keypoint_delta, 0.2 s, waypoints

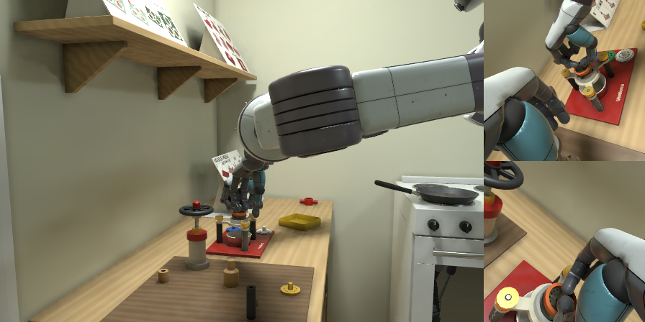R -13 329 1325, 0 100 0, -99 0 11, 0, tips 25 44 134, 27 69 136, 9 56 79. L 18 267 1113, 0 100 0, 52 0 -85, 49, tips 21 -23 153, 30 -93 155, 6 -93 154. Base. Camera 457, 0 12 99, 100 1 0

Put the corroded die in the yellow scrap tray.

R500498500t501506497i501494497m500500500 L500500500503500496498501504t500500500i500501500m500501500 B500500500
